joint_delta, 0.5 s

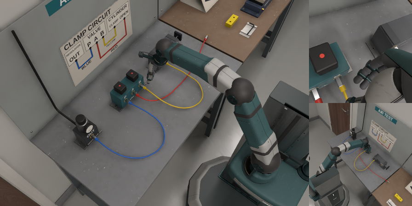R joints 94 30 72 62 60, 51 -617 114, 53 3 -85, -73 -49 -47, 27, tips 15 25 125, 21 68 126, 4 68 125. Torso joints 482. Base. Camera 683 -57 1238, -41 -34 -85, -63 77 -1

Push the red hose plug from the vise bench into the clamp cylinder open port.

R498451564431329501t500500500i500500500m500500500 B500500500
